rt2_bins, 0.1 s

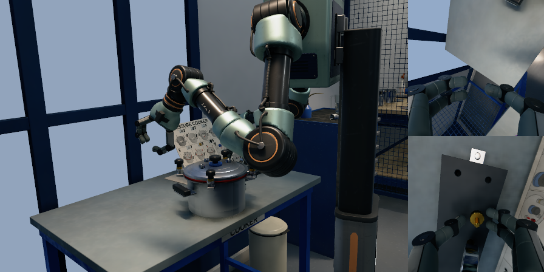R 458 -450 35, 0 0 -100, 100 -5 0, 33, tips 0 -26 145, 12 25 146, -12 24 146. L 438 281 319, 58 0 -81, -81 0 -58, 25, tips 0 22 130, 12 -20 131, -12 -20 130. Base. Camera -171 1120 556, 44 -87 -20, -89 -45 -4

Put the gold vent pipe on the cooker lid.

0 128 128 128 128 128 128 219 128 133 128 128 124 128 128 124 128 128 128 128 128 128 128 205 128 128 128 128 128 128 128 128 128 128 128 128
